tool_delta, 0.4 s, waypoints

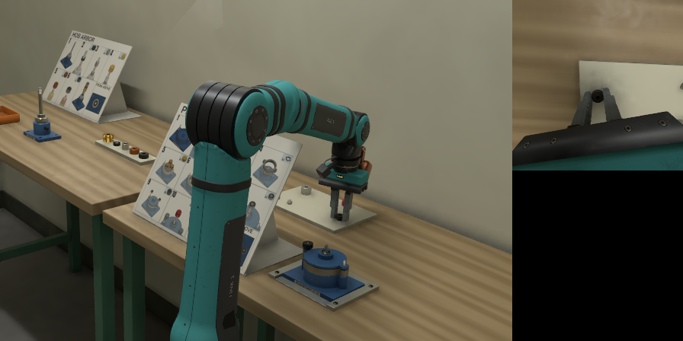R 242 669 1603, 0 100 0, -86 0 51, 21. Base. Camera 696, 2 33 94, 100 -5 0

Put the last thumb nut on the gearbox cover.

R527475458505494482492 B500500500
